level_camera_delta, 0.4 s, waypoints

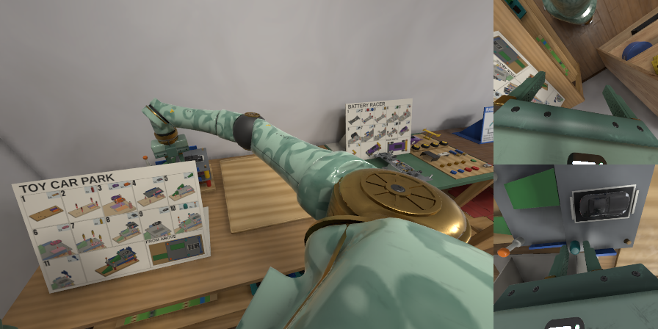R -260 398 482, 1 100 1, 91 -1 42, 28. L -320 280 -24, 1 100 0, -58 1 -81, 110. Base. Head -54 39. Camera 543, 0 62 78, 100 0 0

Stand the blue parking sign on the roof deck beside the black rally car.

R572470524500508500500 L500500500 B500500500
